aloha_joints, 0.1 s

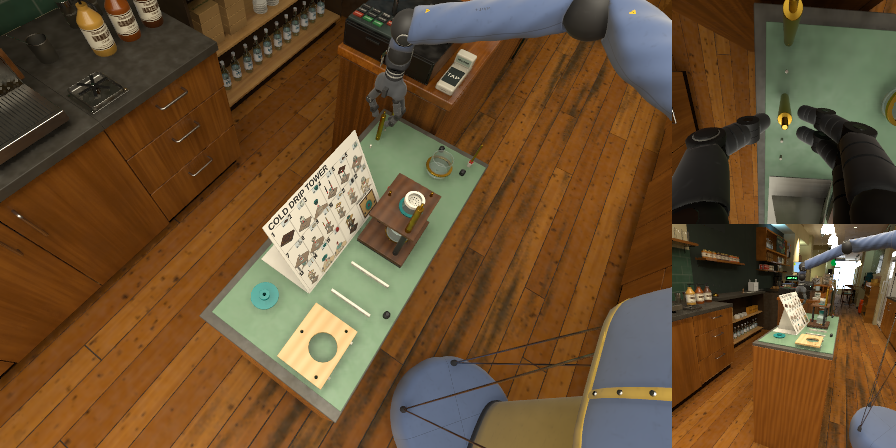R joints 92 41 -124 58 -61 17 -69, 916 -572 981, 1 0 -100, -100 0 -1, 35, tips 0 -30 176, 15 27 178, -15 28 178. Torso joints 927. Base. Camera 583 354 1910, 21 -43 -88, -83 -56 8
[1.598, 0.722, -2.165, 1.012, -1.067, 0.302, -1.201, 0.23, 0.000, -0.030, 0.176, 0.015, 0.027, 0.178, -0.015, 0.028, 0.178, 0.927, 0.000, 0.000, 0.000]

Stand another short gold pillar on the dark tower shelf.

[1.570, 0.714, -2.162, 0.994, -1.044, 0.298, -1.202, 0.21, 0.000, -0.030, 0.177, 0.015, 0.026, 0.178, -0.015, 0.028, 0.179, 0.927, 0.000, 0.000, 0.000]
